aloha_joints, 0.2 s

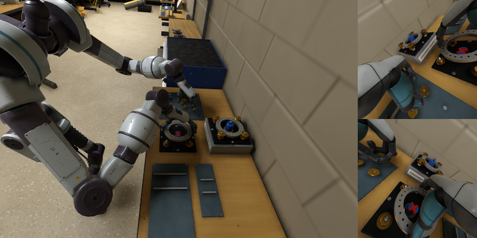R joints 56 29 -50 120 16 -95 56, 635 -37 870, -1 1 -100, 100 0 -1, 119, tips 22 -26 145, 31 139 148, 6 138 150. L joints 51 40 -32 112 44 -74 11, 694 171 877, 0 0 -100, -87 50 0, 14, tips 24 -34 133, 26 -82 136, 8 -54 93. Torso joints 481. Base. Camera 548 -707 1554, 9 74 -66, 100 -5 8
[0.894, 0.695, -0.562, 1.952, 0.766, -1.289, 0.193, 0.12, 0.024, -0.034, 0.133, 0.026, -0.082, 0.136, 0.008, -0.054, 0.093, 0.976, 0.504, -0.867, 2.093, 0.277, -1.654, 0.974, 1.00, 0.022, -0.026, 0.145, 0.031, 0.139, 0.148, 0.006, 0.138, 0.150, 0.481, 0.000, 0.000, 0.000]

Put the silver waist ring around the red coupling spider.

[0.901, 0.704, -0.572, 1.954, 0.770, -1.282, 0.201, 0.12, 0.024, -0.034, 0.133, 0.026, -0.082, 0.135, 0.008, -0.054, 0.093, 0.962, 0.499, -0.877, 2.080, 0.258, -1.631, 0.979, 1.00, 0.021, -0.013, 0.149, 0.030, 0.126, 0.153, 0.006, 0.130, 0.152, 0.481, 0.000, 0.000, 0.000]
